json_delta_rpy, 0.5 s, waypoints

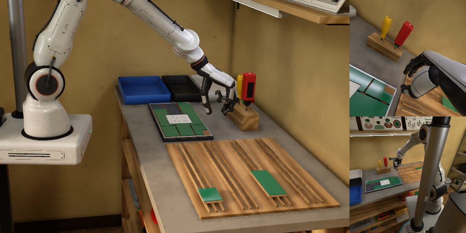R 653 210 118, 0 0 -100, 99 14 0, 38, tips 22 37 177, 34 96 178, 9 96 178, -14 57 94, -30 55 85. Base. Camera 444 -1567 726, 3 94 -34, 100 -2 3

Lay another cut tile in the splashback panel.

{"arm": {"position": {"x": 61.9, "y": -197.0, "z": -4.0}, "rotation": {"roll": -0.3, "pitch": 0.2, "yaw": 1.4}, "thumb": {"thumb_x": 0.1, "thumb_y": 0.1, "thumb_z": 0.0}, "index": {"index_x": -0.4, "index_y": 0.5, "index_z": -0.2}, "middle": {"middle_x": -0.4, "middle_y": -0.1, "middle_z": 0.6}, "ring": {"ring_x": -0.1, "ring_y": 0.2, "ring_z": 0.1}, "little": {"little_x": 0.4, "little_y": 0.0, "little_z": 0.1}}, "base": {"forward": 0.1, "left": 0.0, "turn_left": 0.0}}
